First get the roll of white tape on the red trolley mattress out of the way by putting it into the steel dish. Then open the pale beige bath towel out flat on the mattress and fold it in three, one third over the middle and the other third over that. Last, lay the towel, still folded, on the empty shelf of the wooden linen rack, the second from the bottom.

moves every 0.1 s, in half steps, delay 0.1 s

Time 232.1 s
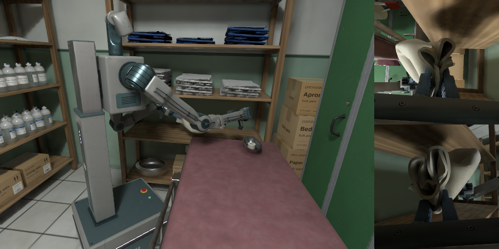C519 R566612601437541566429504429014e523590517 L495623641587543476528497596015e376625604

R494518532504500489500 L489504515507484505500
R489538566504504481500 L477510529512472510500
R484554591505506473500 L466516546517464513500
R479558604504506469500 L460520553519460514500
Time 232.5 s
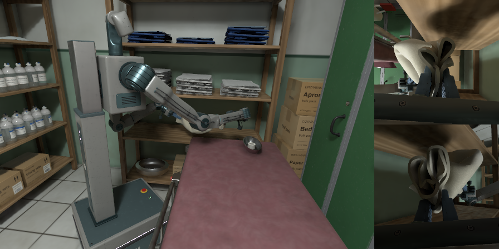C519 R565614605439543567429508430014e522589520 L494624643587546483522495597015e375625603

R473556608503504467500 L459522557521460514500
R467552607503502465500 L459524559522464518500
R460548604503500463500 L461524561522468520500
R458542596500498461500 L463528559521472524500
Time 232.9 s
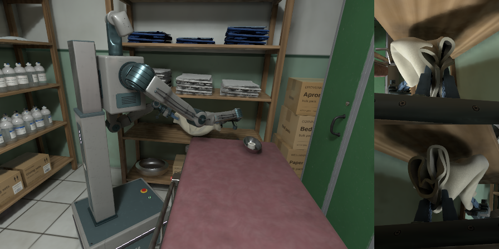C519 R561624622448551569430520432014e518586530 L488628652584554506503485599015e369626601

R463542579496496462500 L467532550515478525500
R471544559494494462500 L473534538510484529500
R483546538490492463500 L479538527502492530500
R494548522486492462500 L483540518497498533500
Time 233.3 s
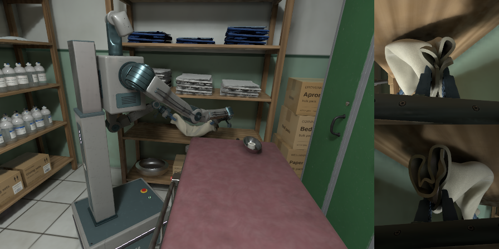C519 R555632637459562567437533430014e512584539 L482633661574563521493476597015e369626601

R500546510482490463500 L486542511493504534500
R503546504482490463500 L483544508491508537500
R504544499481492465500 L481544508492510538500
R505542497481492465500 L477542507490512541500
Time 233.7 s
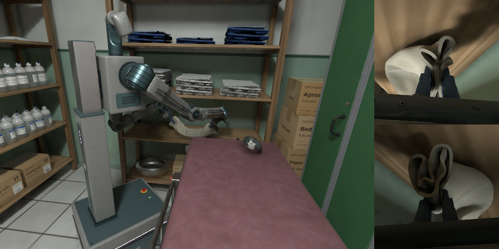C519 R555640640469575559447538424014e509583544 L480641664561577519498478597015e375625604

R507540496481494465500 L473538508490514543500
R509538496481494465500 L467536509490516543500
R509536494481494465500 L465534507490518541500
R509534494483494465500 L465534507490518541500
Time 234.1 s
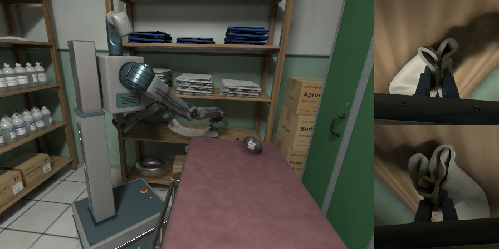C519 R556648640483585550457539418014e505583547 L475648665543590510510484598015e382624608

R509532494483494465500 L463534508492516538500
R511532494483496465500 L463532510491516537500
R513530493485496464500 L463530510491516535500
R513528493485496466500 L465528509492516532500
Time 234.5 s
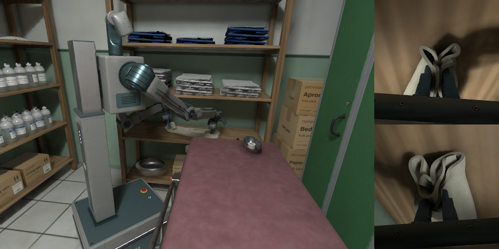C519 R558654639499591540467538414014e502583549 L470654667523597503521492597015e387622611

R511520494489498476500 L475520505495512524500
R507508494493498485500 L484510501
hold
hold
